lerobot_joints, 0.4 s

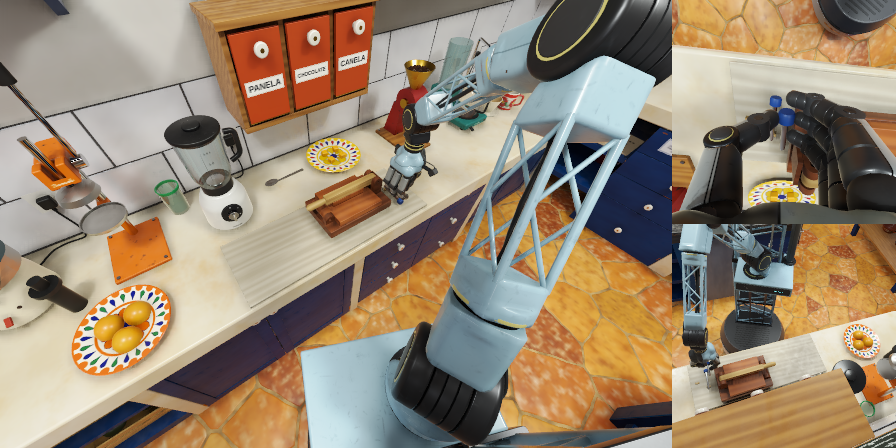R joints 41 34 31 108 -25 44 -112, 666 -185 106, 1 0 -100, -43 90 -1, 17, tips 0 -18 175, 30 11 175, 0 23 178, -30 15 176. Torso joints 550. Camera 14 189 795, 61 -12 -78, -20 -98 0
{"j1.pos": 41.2, "j2.pos": 34.3, "j3.pos": 31.4, "j4.pos": 107.5, "j5.pos": -24.8, "j6.pos": 44.3, "j7.pos": -112.0, "grip.pos": 11, "thumb_x.pos": 0.0, "thumb_y.pos": -17.9, "thumb_z.pos": 174.7, "index_x.pos": 30.3, "index_y.pos": 10.9, "index_z.pos": 175.4, "middle_x.pos": 0.0, "middle_y.pos": 22.6, "middle_z.pos": 178.3, "ring_x.pos": -30.3, "ring_y.pos": 14.9, "ring_z.pos": 176.2, "t1.pos": 549.7}

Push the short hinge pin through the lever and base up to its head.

{"j1.pos": 39.8, "j2.pos": 30.5, "j3.pos": 33.0, "j4.pos": 111.6, "j5.pos": -23.0, "j6.pos": 44.2, "j7.pos": -109.3, "grip.pos": 1, "thumb_x.pos": 0.0, "thumb_y.pos": -6.4, "thumb_z.pos": 170.2, "index_x.pos": 30.3, "index_y.pos": 10.6, "index_z.pos": 175.2, "middle_x.pos": 0.0, "middle_y.pos": 7.6, "middle_z.pos": 173.3, "ring_x.pos": -30.3, "ring_y.pos": 11.6, "ring_z.pos": 175.0, "t1.pos": 549.6}
